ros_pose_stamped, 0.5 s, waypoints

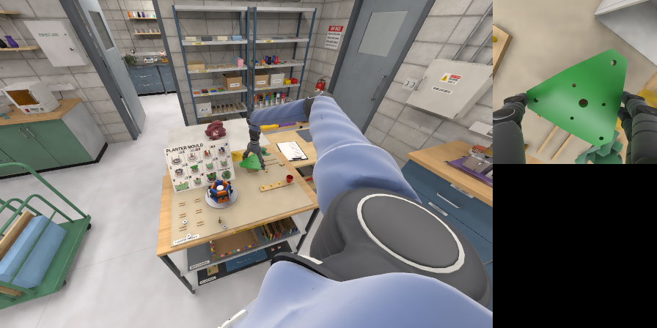R 793 -733 946, 0 0 -100, 99 11 0, 152, tips 0 -93 176, 15 89 178, -15 88 178. Base. Camera 123 -68 1743, 57 -50 -65, -66 -75 0
pose: {position: {x: 0.7929, y: -0.7326, z: 0.9463}, orientation: {x: 0.666, y: 0.746, z: -0.001, w: 0.002}}
gripper: {position: 0.1523}
thumb: {thumb_x: 0.0000, thumb_y: -0.0930, thumb_z: 0.1758}
index: {index_x: 0.0152, index_y: 0.0886, index_z: 0.1782}
middle: {middle_x: -0.0152, middle_y: 0.0884, middle_z: 0.1780}
base: {forward: 0.0000, left: 0.0000, turn_left: 0.000}

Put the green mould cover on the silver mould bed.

pose: {position: {x: 0.7883, y: -0.7085, z: 1.0357}, orientation: {x: 0.666, y: 0.746, z: 0.000, w: 0.002}}
gripper: {position: 0.1441}
thumb: {thumb_x: 0.0000, thumb_y: -0.0669, thumb_z: 0.1836}
index: {index_x: 0.0152, index_y: 0.0703, index_z: 0.1831}
middle: {middle_x: -0.0152, middle_y: 0.0693, middle_z: 0.1831}
